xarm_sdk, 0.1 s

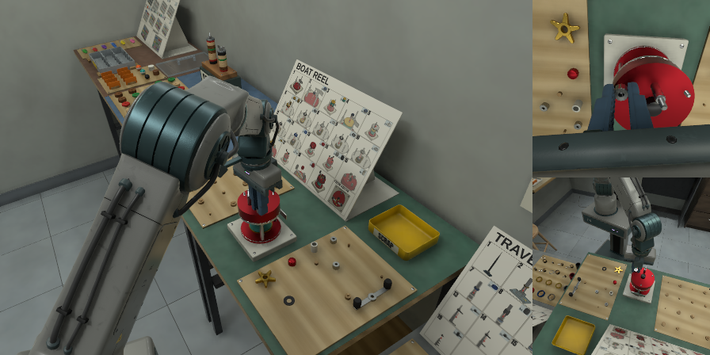R 445 406 125, 0 -1 -100, -35 94 -1, 14. Camera 266 -257 731, 23 76 -61, 94 -33 -5
arm.set_servo_cartesian([445.2, 406.2, 125.1, -179.6, -0.3, -159.6])
arm.set_gripper_position(107)

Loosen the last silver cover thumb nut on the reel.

arm.set_servo_cartesian([446.1, 405.9, 124.7, -179.6, -0.3, -170.6])
arm.set_gripper_position(215)
